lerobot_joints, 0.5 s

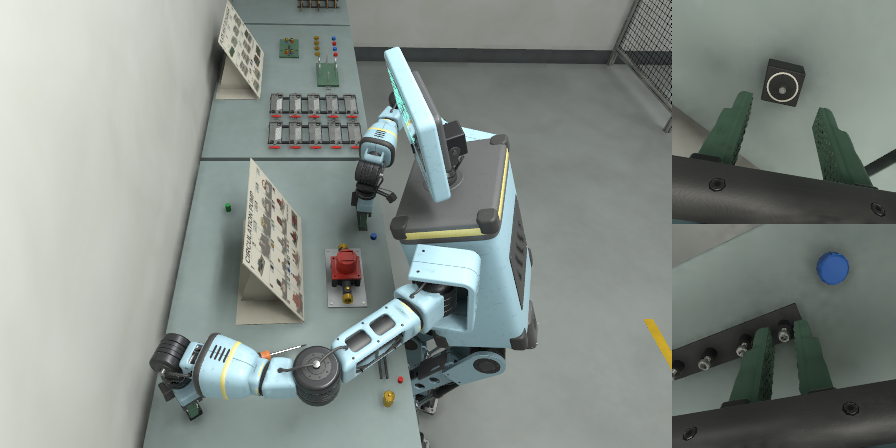R joints 115 52 -108 138 -102 78 -103, 326 -196 30, 0 0 -100, -20 98 0, 18. L joints 104 60 -79 57 85 -89 52, 551 573 65, -1 0 -100, -82 57 1, 50. Torso joints 428. Base. Camera 88 1047 1260, 18 -69 -70, -95 -30 4
{"right_j1.pos": 115.2, "right_j2.pos": 51.6, "right_j3.pos": -107.7, "right_j4.pos": 138.4, "right_j5.pos": -102.3, "right_j6.pos": 78.3, "right_j7.pos": -103.4, "right_grip.pos": 16, "left_j1.pos": 103.8, "left_j2.pos": 60.1, "left_j3.pos": -79.1, "left_j4.pos": 57.3, "left_j5.pos": 84.6, "left_j6.pos": -89.0, "left_j7.pos": 51.9, "left_grip.pos": 45, "t1.pos": 428.1, "forward.pos": 0.0, "left.pos": 0.0, "turn_left.pos": 0.0}

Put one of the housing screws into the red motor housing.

{"right_j1.pos": 115.1, "right_j2.pos": 51.6, "right_j3.pos": -107.7, "right_j4.pos": 138.4, "right_j5.pos": -102.3, "right_j6.pos": 78.3, "right_j7.pos": -103.4, "right_grip.pos": 6, "left_j1.pos": 103.8, "left_j2.pos": 60.1, "left_j3.pos": -79.1, "left_j4.pos": 57.3, "left_j5.pos": 84.6, "left_j6.pos": -89.0, "left_j7.pos": 51.9, "left_grip.pos": 45, "t1.pos": 428.1, "forward.pos": -0.1, "left.pos": 0.0, "turn_left.pos": 0.0}
